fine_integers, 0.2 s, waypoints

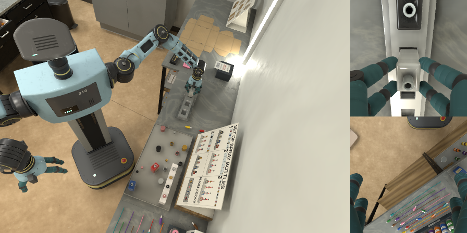R 357 -201 399, 0 0 -100, 0 100 0, 112, tips 19 -66 131, 19 66 131, -19 66 131, -19 -66 131. L 107 684 86, 0 0 -100, 77 64 0, 24, tips 19 20 130, 19 -21 131, -19 -21 131, -19 20 131. Base. Camera 711 15 1198, -37 35 -86, 51 85 13
35719,-20113,39900,30,-31401,3,11170,1860,-6584,13116,1857,6568,13122,-1857,6568,13122,-1857,-6569,13122,10748,68448,8595,-13281,-28451,-16,2389,1857,1955,13031,1857,-2053,13106,-1857,-2053,13096,-1857,1966,13067,0,0,0

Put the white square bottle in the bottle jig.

35732,-20166,39883,30,-31407,-11,11170,1860,-6583,13117,1857,6567,13123,-1857,6567,13123,-1857,-6567,13123,10771,68458,6506,-13429,-28408,15,980,1857,517,12484,1857,440,11989,-1857,360,12041,-1857,-323,12056,28,-31,1
